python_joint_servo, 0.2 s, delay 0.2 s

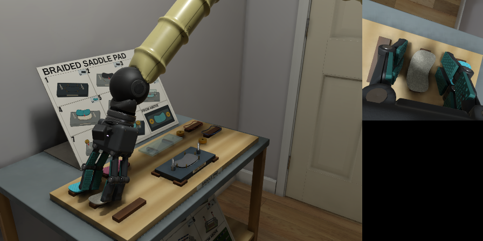R joints 113 37 39 114 104 24 -18, 675 -84 55, 10 44 -89, 97 -22 0, 61. Torso joints 654. Camera 262 397 460, 39 -84 -37, -91 -41 0
arm.servo_j([1.979, 0.640, 0.689, 1.997, 1.821, 0.422, -0.307])
arm.gripper.move(0.061)
torso.move(0.654)

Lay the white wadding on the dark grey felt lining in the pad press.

arm.servo_j([1.976, 0.640, 0.690, 1.995, 1.818, 0.420, -0.306])
arm.gripper.move(0.034)
